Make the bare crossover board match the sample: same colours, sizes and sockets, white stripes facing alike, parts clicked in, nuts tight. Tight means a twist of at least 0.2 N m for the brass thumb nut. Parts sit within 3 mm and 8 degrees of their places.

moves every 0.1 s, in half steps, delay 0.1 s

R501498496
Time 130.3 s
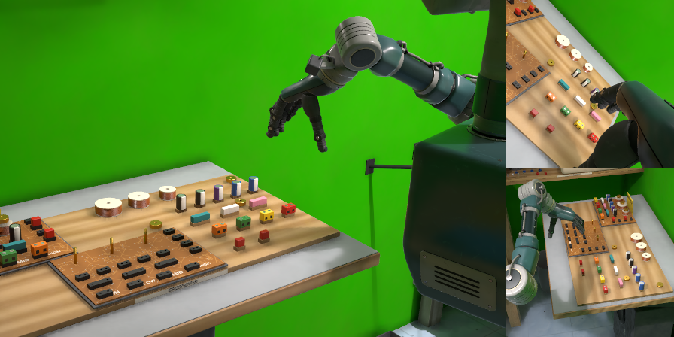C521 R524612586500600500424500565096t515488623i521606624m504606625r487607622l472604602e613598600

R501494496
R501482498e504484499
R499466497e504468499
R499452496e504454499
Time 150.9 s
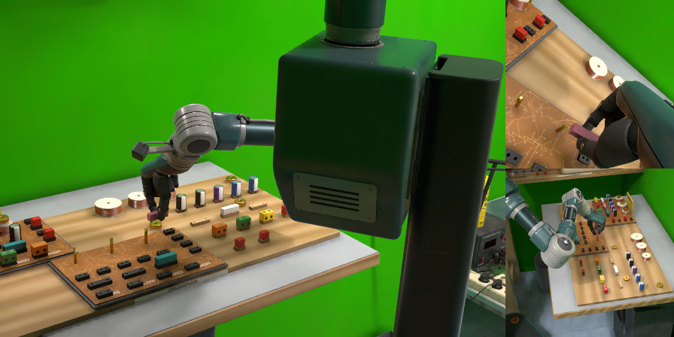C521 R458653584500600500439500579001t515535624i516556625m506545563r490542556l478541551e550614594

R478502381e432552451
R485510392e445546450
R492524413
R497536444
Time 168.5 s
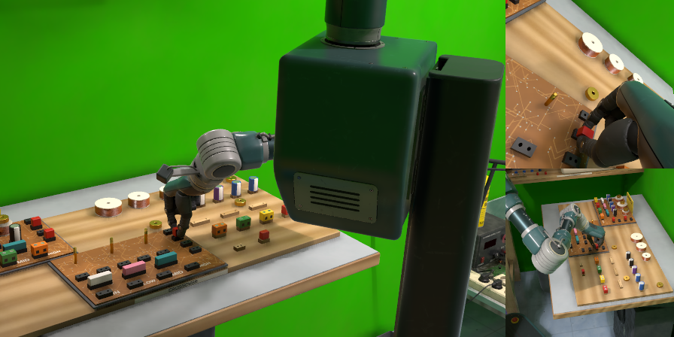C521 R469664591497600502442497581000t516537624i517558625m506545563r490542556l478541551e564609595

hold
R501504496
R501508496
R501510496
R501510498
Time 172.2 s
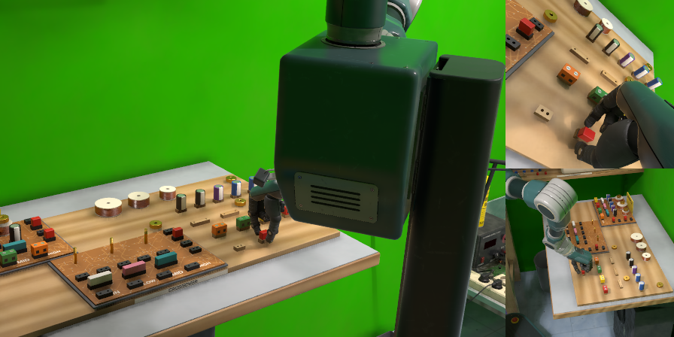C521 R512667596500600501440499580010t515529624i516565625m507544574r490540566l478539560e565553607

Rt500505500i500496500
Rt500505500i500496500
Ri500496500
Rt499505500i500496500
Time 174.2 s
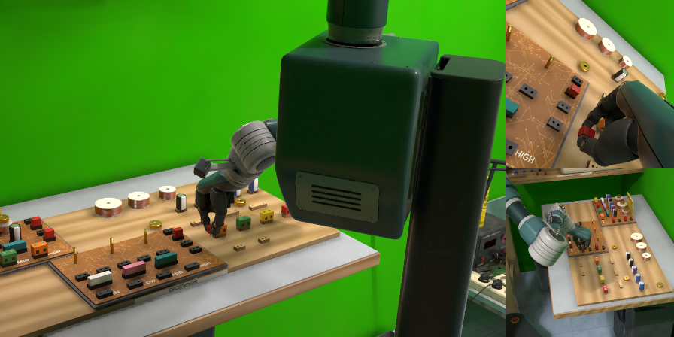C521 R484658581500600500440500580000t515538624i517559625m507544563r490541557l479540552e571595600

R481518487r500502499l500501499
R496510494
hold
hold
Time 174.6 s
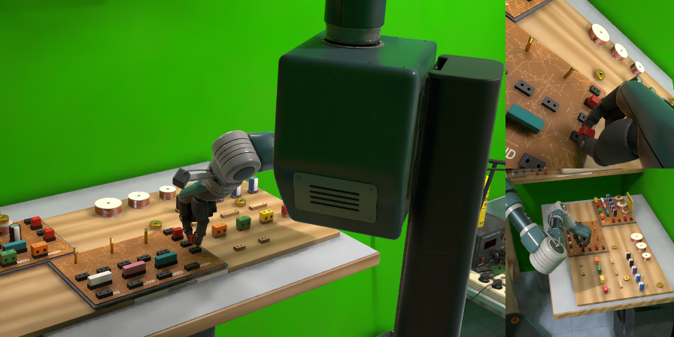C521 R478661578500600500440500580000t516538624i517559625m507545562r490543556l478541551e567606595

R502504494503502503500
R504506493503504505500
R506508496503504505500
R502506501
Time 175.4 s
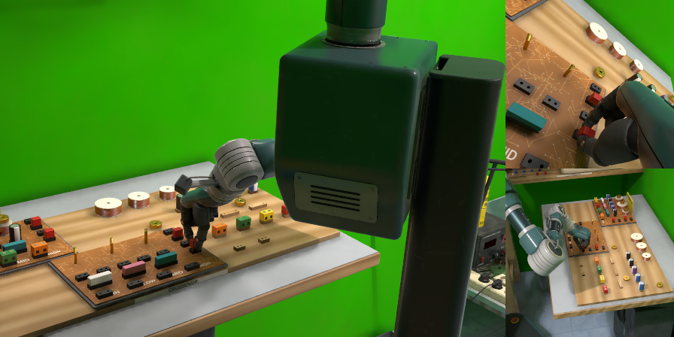C521 R478664578498600502442497581000t516538624i517559625m507545562r490543556l478541551e568608594

hold
R501504498
R499508497
R499512497
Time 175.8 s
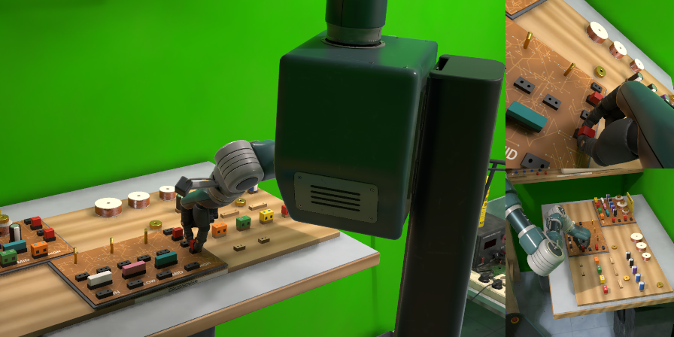C521 R478664578497600502442497581000t516538624i517559625m507545562r490543556l478541551e568608594

R501512498t504516494
R501512498
hold
hold
R501504498t502508498i500492498
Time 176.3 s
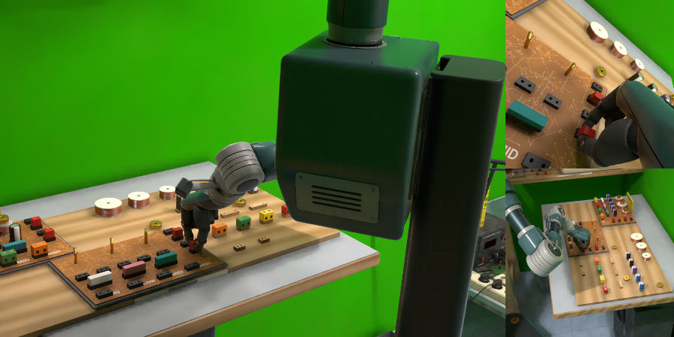C521 R478665578497600502442496581000t516537624i517559625m507545562r490543556l478541551e568608594

R500498500t500500501i500499500
R498494499t500499500i500501500
R499490497t500499500i500502500
R501478496t500499499i500502500
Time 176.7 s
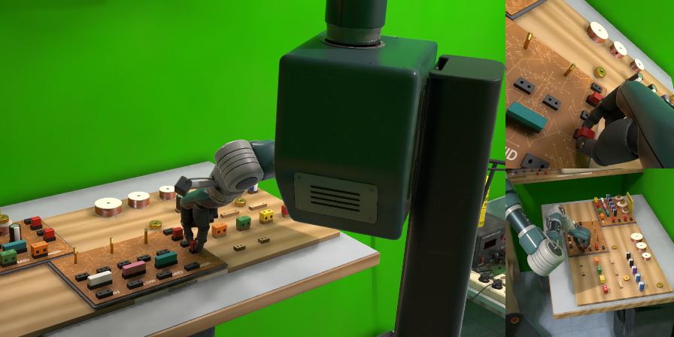C521 R478664578498600502442497581003t515535625i517560625m507545562r490543556l478541551e568608594

R504466501t500498499i500503500
R513460523t500492499i499506500m500499504r500498504l500499503
R524462548499498497500i499505500m500498507r500499503
R537476575499496497500t500494500m500499508r500498507l501498506
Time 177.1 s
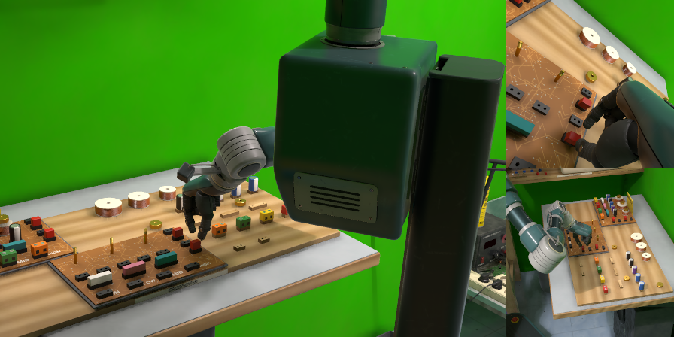C521 R479658581497600502442497581009t515530624i516564625m507544564r490542558l478541552e569604596

R542490590499496497500i499501500m500499507l501499504
R537514579499496497500m499500505r500500504
R526540557m499500502r500500502l500500502
R517552533498498499500m500501502r500500502
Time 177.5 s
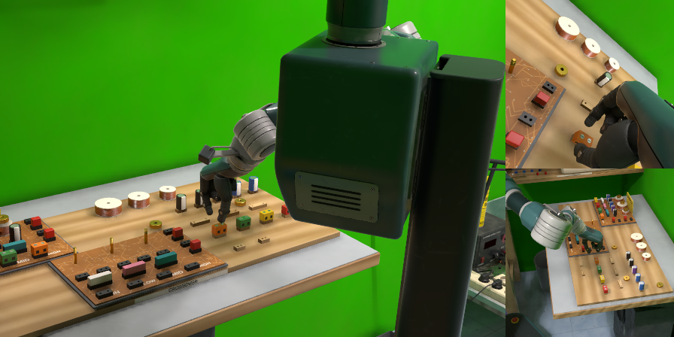C521 R487658598499600501440499580013t515526624i515567625m506543573r490541563l479539557e572574605

R508546513l500500502
R502528501r500500502
Rr500499501
R501502498
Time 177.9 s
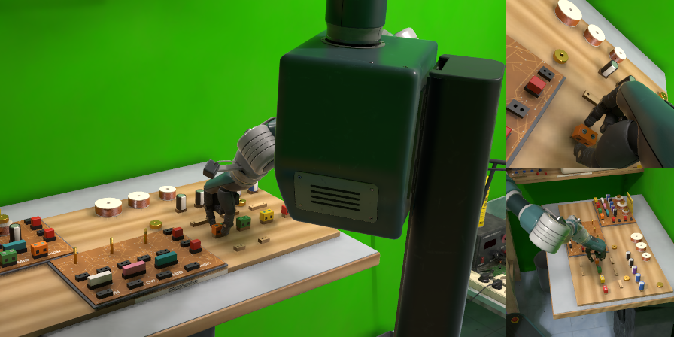C521 R488666601500600500439500579014t515526624i515567625m507544574r490541566l478539559e573577604

hold
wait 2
Rt500503500i500496500
Rt500504500i500495500
Ri500495500
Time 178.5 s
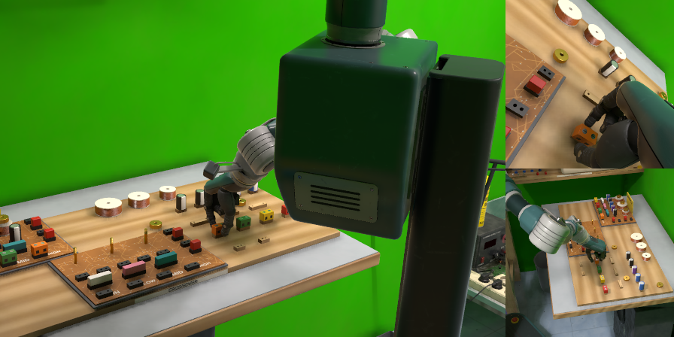C521 R489666601500600500439500579012t515527624i515565625m507544574r490540566l478539559e573577604

Rt500503500i501495500
Rt500503500i501495500
Ri501495500
Rt500499500i500498499
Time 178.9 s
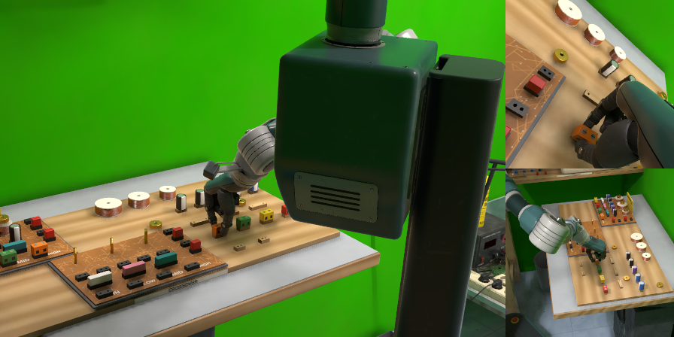C521 R489666601500600500439500579006t515531624i516560626m507544574r490540566l478539559e573577604

Rt500506498i501493497m500500499r500500499
Rt501513496i502487495m500500497r500500497l501500497
Rt501517495i502485494
R501496496m500500497r500500497
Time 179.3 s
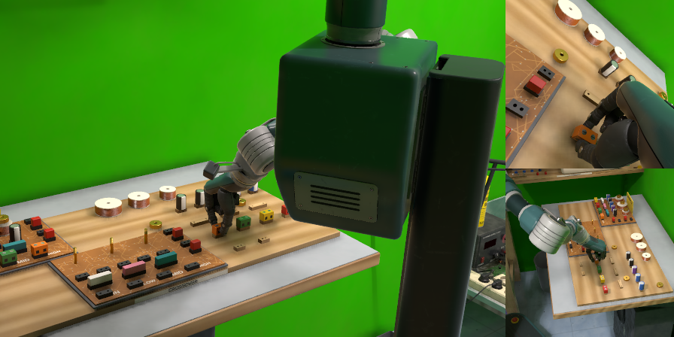C521 R489666601500600500439500579004t515532624i516558625m507544572r490540564l479539558e573577604

R499486496m500500497r500500497l501501498
R499474496i503485494m500500497l501501498
R498456493m500500497r500500497l500500498
R494446479t502515495m500500497r500500497l500500498
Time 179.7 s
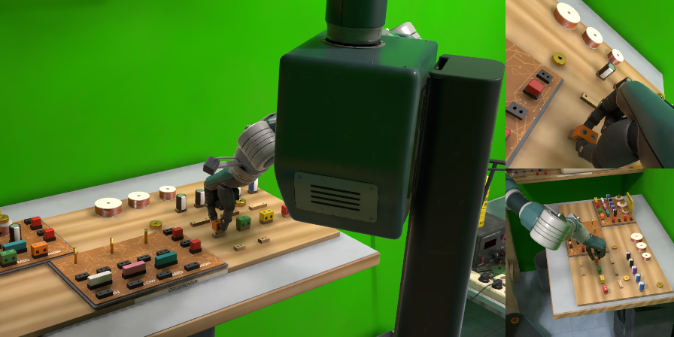C521 R489663601500600500439500579004t515532624i516558625m507544569r490540561l479540555e572574605

R486450447
R479466415m500500497r500501498l500501498
R476484393e517662461
R472494386m500500497r500501498l500501498e490676448
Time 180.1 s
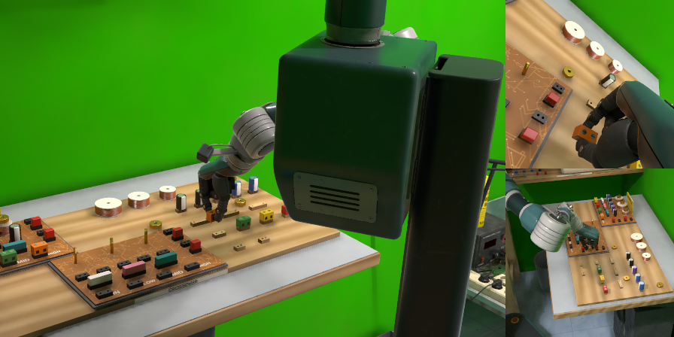C521 R486654589499600500439500579004t515532624i517558625m507544566r490540558l479541553e572576605

R467500382e460664443
R466508390e446638440
R472520411m500501499r499502499
R484532440
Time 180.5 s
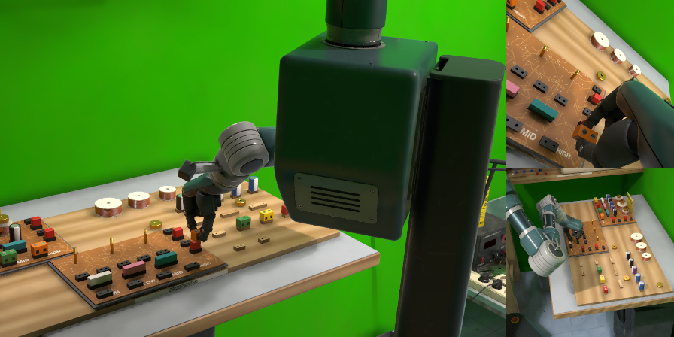C521 R479655567499600500439499579004t515532624i517558625m507544563r490541556l478541551e566610593

R493536470
R499532491500498500500
R501518498
hold
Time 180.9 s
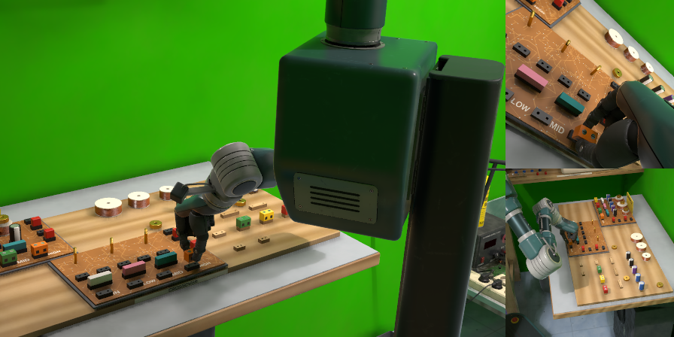C521 R477662562500600500438500579004t515532624i517558625m507545563r490542556l478541551e563620587

R501498498
hold
R501498498500504500500
R499500497499510497500
R499500497499514497500t503515495i501485495r500501500
R498504499
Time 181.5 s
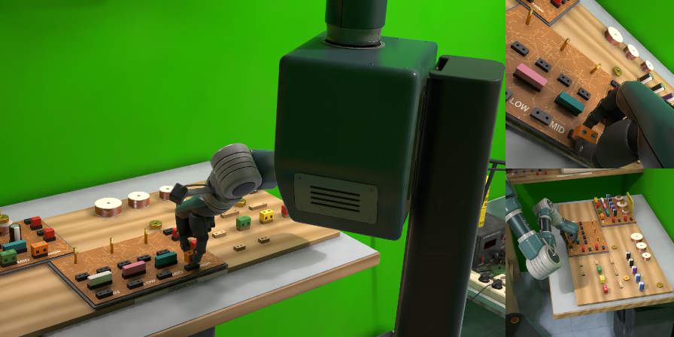C521 R477662562500600500441500581004t515532624i517558625m507545563r490542556l478541551e562621586

R500506500
R502508501
R503508497
hold
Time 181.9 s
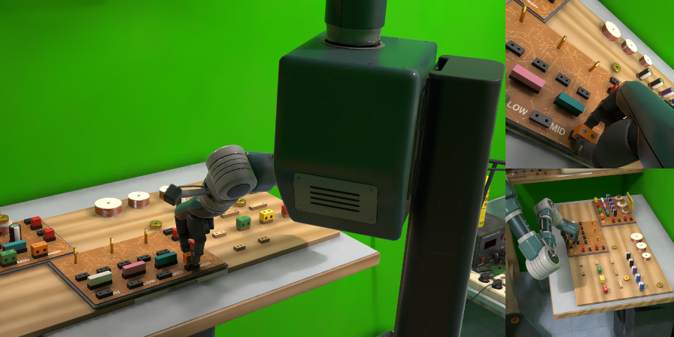C521 R477663562501600499444501583004t516533624i516558625m507545563r490543556l478541551e562622585

hold
hold
R501504498
R501508498
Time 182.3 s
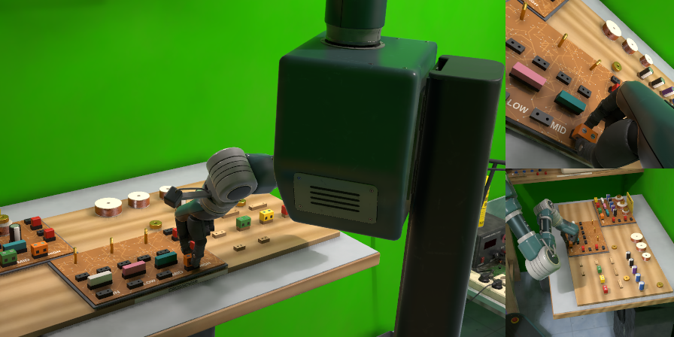C521 R477664562501600500444501583004t516533623i516558625m507545563r490543556l478541551e562622585

R501510498
R501510498
hold
hold
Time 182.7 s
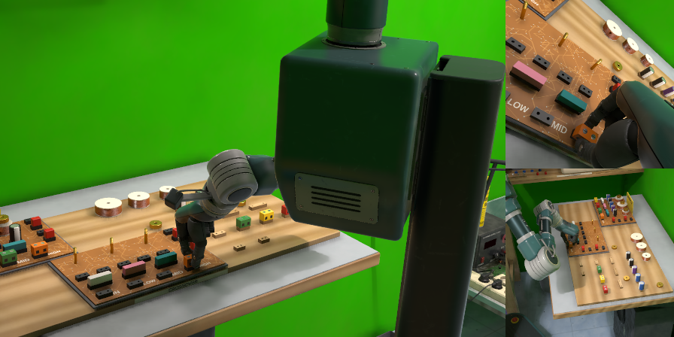C521 R477664562500600500444501583004t516533624i516558625m507545563r490543556l478541551e562622585

R499508497500486500500
R499506497500476500500
R501506498500480500500
R499508497t500515495i503485494
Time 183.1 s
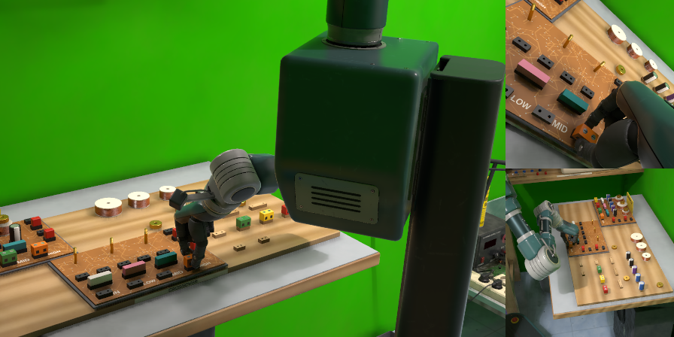C521 R477664562500600500437500578004t517532624i516558625m507545563r490543556l478541551e564620587

hold
R499508497501498498500
hold
hold
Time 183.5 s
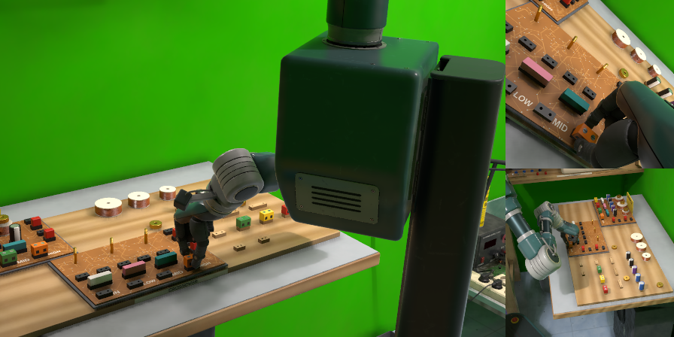C521 R477664562500600500434500576004t518532624i516558625m507545563r490543556l478541551e564618588

R499506496498486499500
R499504496498474499500t498515495
R499506496500478500500e510468522
hold
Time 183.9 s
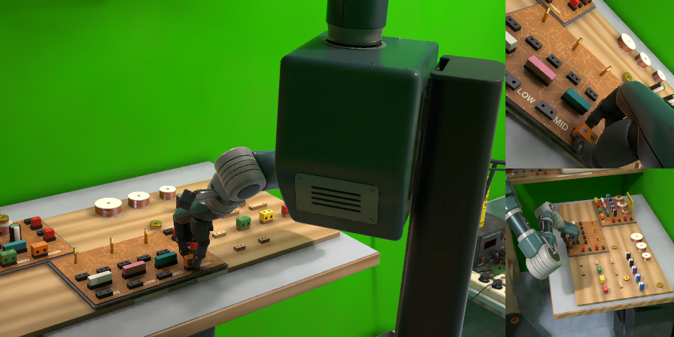C521 R477664562501600500428501570004t518532624i516558625m507545563r490543556l478541551e565615590

hold
R499502496t497511497i502488496
R499498496t499504499i501496499
R499494496t500499500i500501500
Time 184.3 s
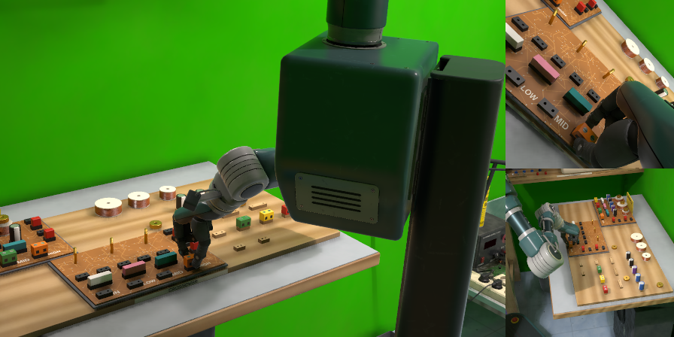C521 R477664562500600500426500567004t519532624i516558625m507545563r490543556l478541551e565614591

R499490496t500499500i500501500
R501480498t501498500i500502500
R501470503t501498500i500502500
R503460516500502500500t501496500i500504500
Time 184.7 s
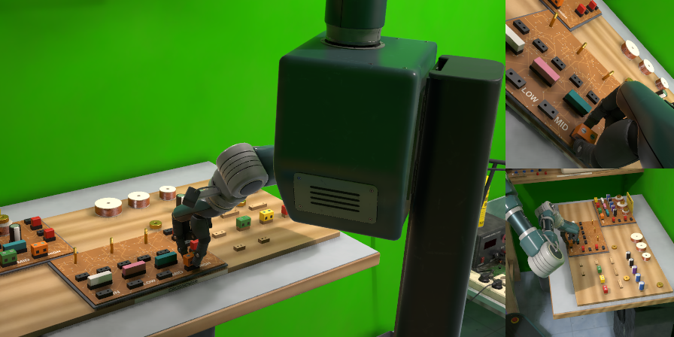C521 R477662562501600500425501566007t518530624i516560626m507545563r490543556l478541551e565613592

R507458536500504500500t499497500i499505500m500500502r500499502l500499501
R514470566500506500500t498499500m500498504r500497503l500499503
R523488592500508500500t497500501i499503500m500498507r500499503l500499503
R534500608500512500500m500499504r500499506l501499505e536350550
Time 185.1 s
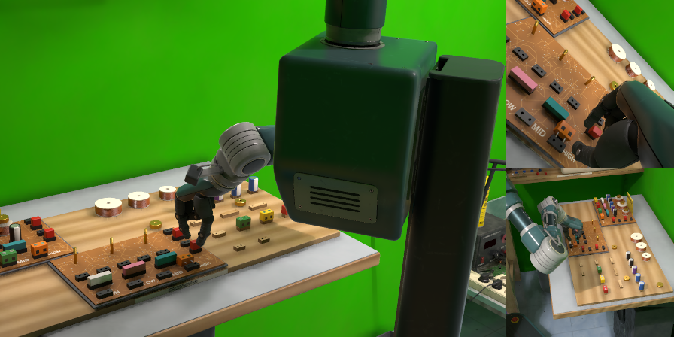C521 R478655569500600500427500568013t518527624i515565626m507545564r490542558l478541552e567604597

R544500611502512501500t499499500m500498504e516314549
R553496603502512501500t499499500m499499504r500500504l500500503e481286540
R560496593500512500500r500500502l500500502e462296521
R566498589500512500500r500500502l500500502
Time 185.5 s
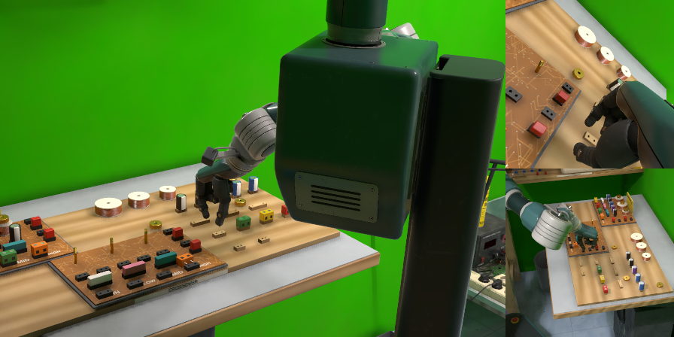C521 R487655592500600500433500574013t516527624i515567626m507542570r490541563l479540557e570569606

R570504582502512501500m500501502
R555526558502508501500
R533548534500506500500r500499501
R512552514m500501501l501499501
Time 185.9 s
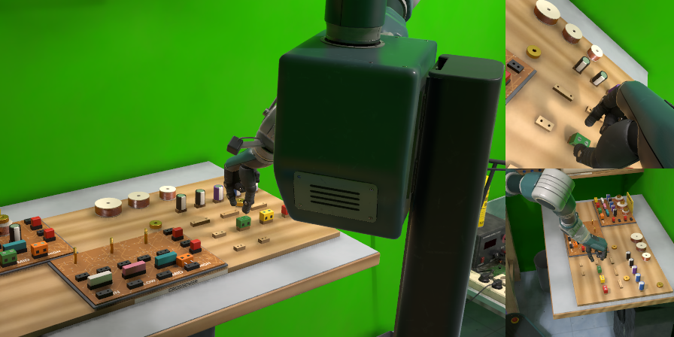C521 R500657608500600500438499579014t515526625i515567626m506542573r490541565l478540559e566545606

R503540505
R499520497
R499508496
hold
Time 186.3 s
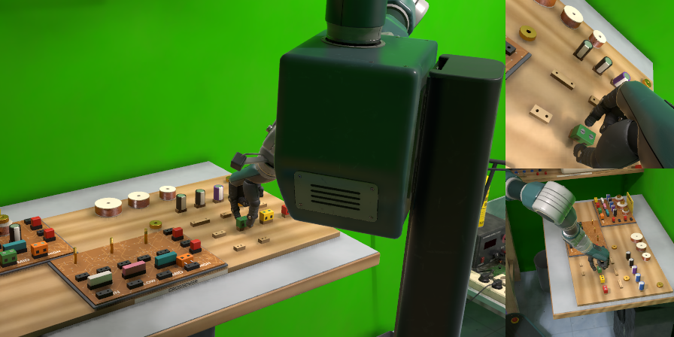C521 R501665611500600500439500580014t515526625i515567626m506543574r490540566l479539560e568554607

hold
R501498498t500503500i500497500
Rt500506500i501494500
hold
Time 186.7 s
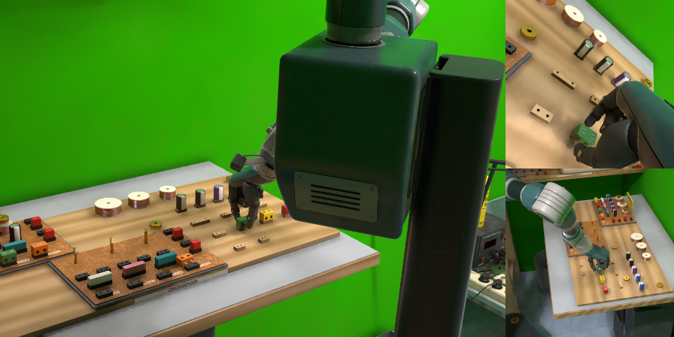C521 R501666611500600500439500580012t515527625i515566626m506543574r490540566l479539560e568554607

Rt500505500i501494500
Rt500505500i500494500
Rt500505500i500494500
Rt500506498i500494498l500500499
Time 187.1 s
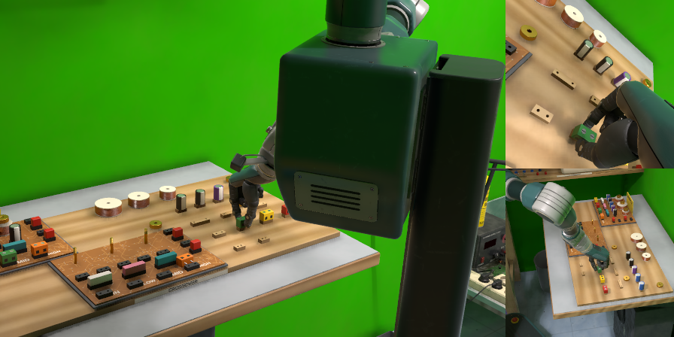C521 R501665611500600500439500580004t515532625i516560626m506543574r490540566l479539560e568554607

Rt501512496i502488495m500500497r500500497l500500498
Rt502518493i503483492l501500497
R503490499m500500497r500500497
R501476498t502518494i503483494m500500497r500500497l501501497
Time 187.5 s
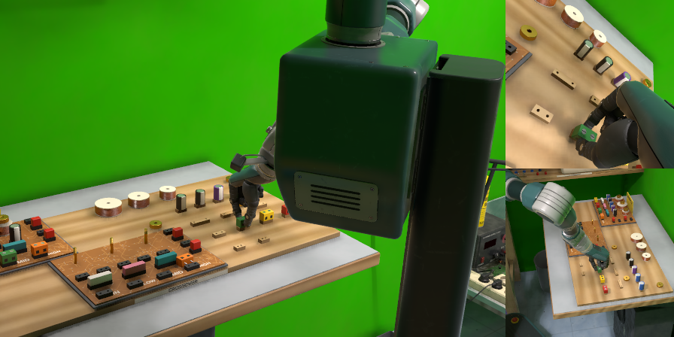C521 R501665611500600500439500580003t515534624i516559625m506544572r490540564l479539557e568554607

R497456497m500500497r500500497
R489442490m500500497r500500497l500500498
R461448472m500500497r500500497l500500498e488478498
R430468450e499546508
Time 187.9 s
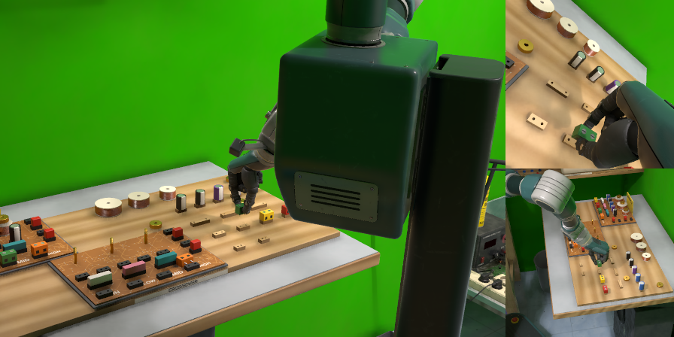C521 R499656610500600500439500580003t515534624i516559626m506544568r490540560l479539555e566546606

R421488439m500500497r500501497l500501498
R427494439
R435496435m500500497l500501498e532696479
R432498417e493706462
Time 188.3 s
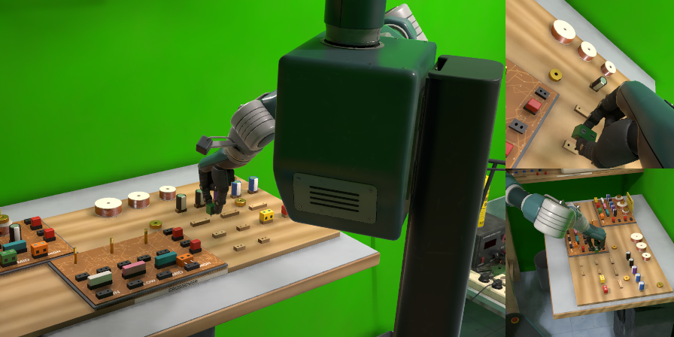C521 R484654598500600500440500580003t515534624i516559626m507544565r490540558l479540552e569566607

R427500396m500501498r500501499l500501499e450690454
R433500382
R448500376
R465500375i503482493r499502499l500501500
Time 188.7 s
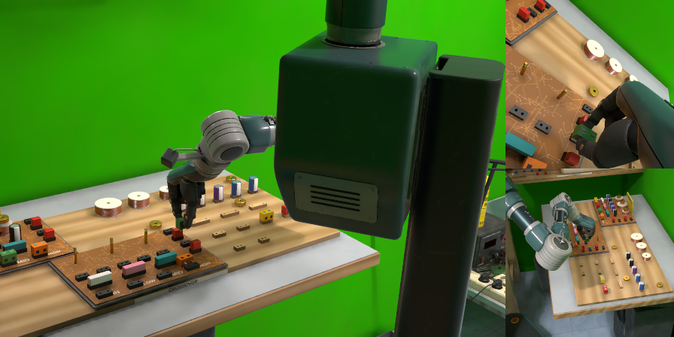C521 R471653577500600500439500579003t515534624i516559626m507545563r490541557l478541551e562605598

R478504381
R489514400
R495526425
R498532460
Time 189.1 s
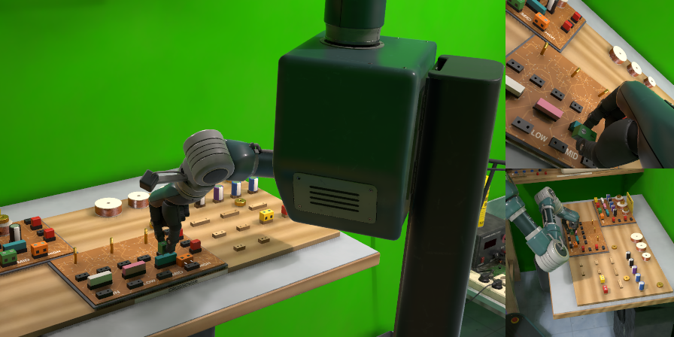C521 R466655555500600500439500580003t515534624i516559626m507545563r490543556l478542551e547625585

R501534484
R503520497
R503508499
hold
